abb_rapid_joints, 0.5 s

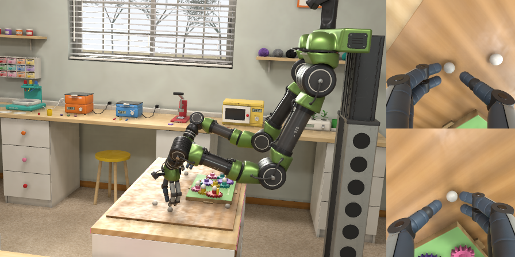R joints 10 20 86 37 -90 116, 615 -246 812, 0 1 -100, -50 -87 0, 28, tips 0 -23 146, 12 22 146, -12 22 147. L joints 8 15 94 34 -86 126, 590 235 813, 0 0 -100, 64 -77 0, 28, tips 0 23 145, 12 -22 146, -12 -22 146. Torso joints 573. Base. Camera 255 1837 1434, 16 -97 -20, -98 -17 4
T_ROB_R: MoveAbsJ [10.0,20.3,86.1,37.4,-90.1,115.7], vmax, fine, tool0;
T_ROB_R: g_MoveTo 27.7;
T_ROB_R: Set_thumb [0.0,-22.6,145.7];
T_ROB_R: Set_index [11.5,21.9,146.2];
T_ROB_R: Set_middle [-11.5,22.5,146.7];
T_ROB_L: MoveAbsJ [8.5,14.7,94.4,33.5,-86.2,126.0], vmax, fine, tool0;
T_ROB_L: g_MoveTo 28.0;
T_ROB_L: Set_thumb [0.0,22.9,145.1];
T_ROB_L: Set_index [11.5,-22.5,146.2];
T_ROB_L: Set_middle [-11.5,-21.8,146.1];
Set_torso [572.8];
Set_base [0.0,0.0,0.0];

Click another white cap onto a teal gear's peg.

T_ROB_R: Set_thumb [0.0,-22.5,145.8];
T_ROB_R: Set_index [11.5,22.9,146.1];
T_ROB_R: Set_middle [-11.5,22.4,146.9];
T_ROB_L: MoveAbsJ [8.5,14.1,92.1,33.7,-83.8,124.4], vmax, fine, tool0;
T_ROB_L: g_MoveTo 28.5;
T_ROB_L: Set_thumb [0.0,23.0,145.1];
T_ROB_L: Set_index [11.5,-22.8,146.2];
T_ROB_L: Set_middle [-11.5,-22.3,146.1];
Set_base [0.1,-0.1,0.0];
